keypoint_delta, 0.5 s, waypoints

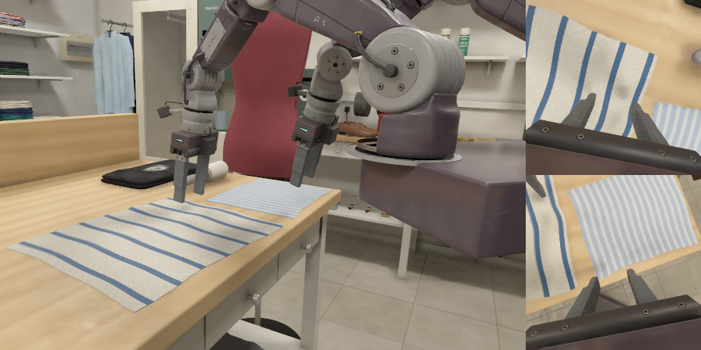R 97 199 867, -15 95 29, 56 -16 82, 50. L -158 247 869, -12 99 7, 45 -1 90, 63. Camera 1154, 1 22 97, 100 -4 0

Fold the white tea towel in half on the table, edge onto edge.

R482537415446476508447489509 L483496546448474532449480568
